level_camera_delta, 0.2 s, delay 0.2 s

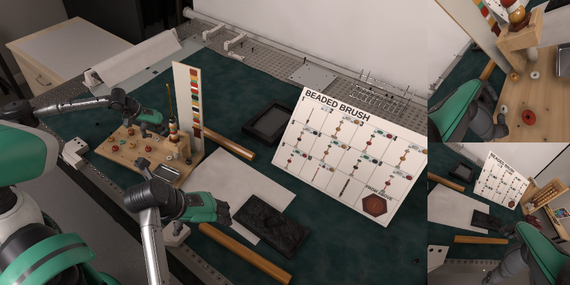R -38 673 389, 0 100 0, 90 0 44, 96, tips 15 -12 123, 21 106 124, 4 106 125, -13 107 122, -28 104 102. L -228 869 875, 0 100 0, -96 0 -28, 18, tips 17 -24 106, 17 -70 108, 6 -44 74, -10 -40 66, -21 -39 60. Base. Camera 1706, 0 72 70, 100 1 0

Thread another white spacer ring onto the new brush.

R500500500 L497519501t501500500i500500500m500500499r500500499l500500500 B500500500
